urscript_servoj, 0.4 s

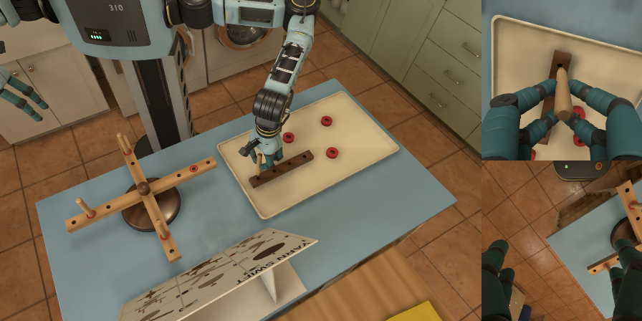R joints 93 43 -64 109 -78 115 160, 411 -157 1106, 0 0 -100, 0 100 0, 112, tips 19 -66 131, 19 66 131, -19 66 131, -19 -66 131. L joints 76 93 -85 112 87 -81 65, 378 439 903, 0 0 -100, -70 -71 0, 7, tips 19 12 129, 19 -11 130, -19 -6 131, -19 4 131. Torso joints 683. Base. Camera 903 401 1689, -55 -3 -83, -6 100 1
servoj([1.6156, 0.7467, -1.1202, 1.9085, -1.3660, 2.0106, 2.7859]) # right
rq_move(0) # right
set_thumb([0.019, -0.066, 0.131]) # right
set_index([0.019, 0.066, 0.131]) # right
set_middle([-0.019, 0.066, 0.131]) # right
set_ring([-0.019, -0.066, 0.131]) # right
servoj([1.3241, 1.6309, -1.4777, 1.9634, 1.5264, -1.4188, 1.1293]) # left
rq_move(239) # left
set_thumb([0.019, 0.012, 0.129]) # left
set_index([0.019, -0.011, 0.130]) # left
set_middle([-0.019, -0.006, 0.131]) # left
set_ring([-0.019, 0.004, 0.131]) # left
set_torso([0.683])
set_base([0.000, 0.000, 0.0000])

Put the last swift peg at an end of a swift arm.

servoj([1.3874, 1.6360, -1.3810, 1.9744, 1.5910, -1.5788, 1.1323]) # left
rq_move(255) # left
set_thumb([0.019, -0.006, 0.120]) # left
set_index([0.019, 0.019, 0.111]) # left
set_middle([-0.019, 0.026, 0.108]) # left
set_ring([-0.019, -0.027, 0.107]) # left
set_base([0.000, 0.000, -0.0002])
